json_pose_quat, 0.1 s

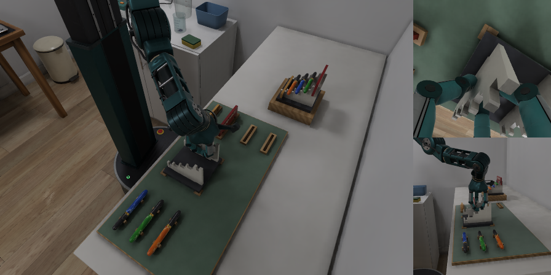R 444 -281 906, -3 7 -100, -14 -99 -6, 3, tips 0 -16 152, 6 4 150, -5 3 151. Base. Camera 630 -698 1526, -24 59 -77, 92 38 0
{"arm": {"position": [0.444, -0.281, 0.906], "rotation": [0.032, -0.997, 0.072, 0.018], "gripper": 0.003, "thumb": [0.000, -0.016, 0.152], "index": [0.006, 0.004, 0.150], "middle": [-0.005, 0.003, 0.151]}, "base": [0.000, 0.000, 0.000]}

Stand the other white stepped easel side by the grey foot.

{"arm": {"position": [0.444, -0.281, 0.904], "gripper": 0.000, "thumb": [0.000, -0.001, 0.145], "index": [-0.006, -0.004, 0.141], "middle": [0.010, -0.006, 0.140]}}
